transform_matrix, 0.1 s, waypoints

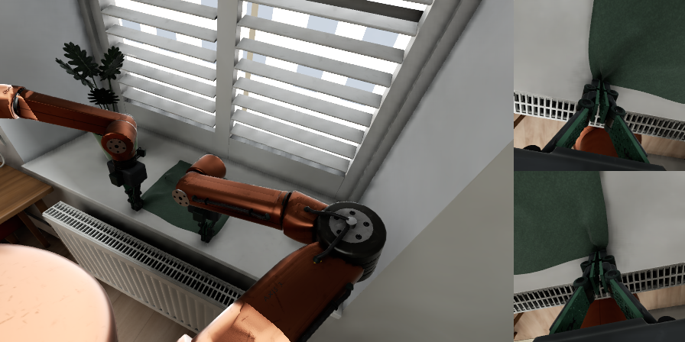R 628 -89 21, -3 0 -100, 5 -100 0, 3. L 626 186 21, -3 0 -100, -5 -100 0, 3. Camera 248 -325 693, 73 21 -65, 38 -92 13
right matrix: 0.998 0.052 -0.030 0.628 0.052 -0.999 0.000 -0.089 -0.030 -0.002 -1.000 0.021; gripper: 0.003
left matrix: 0.998 -0.054 -0.035 0.626 -0.054 -0.999 -0.001 0.186 -0.035 0.003 -0.999 0.021; gripper: 0.003

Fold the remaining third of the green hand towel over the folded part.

right matrix: 0.998 0.050 -0.037 0.627 0.050 -0.999 0.003 -0.088 -0.036 -0.005 -0.999 0.018; gripper: 0.000
left matrix: 0.998 -0.058 -0.038 0.626 -0.058 -0.998 0.005 0.185 -0.038 -0.003 -0.999 0.019; gripper: 0.004
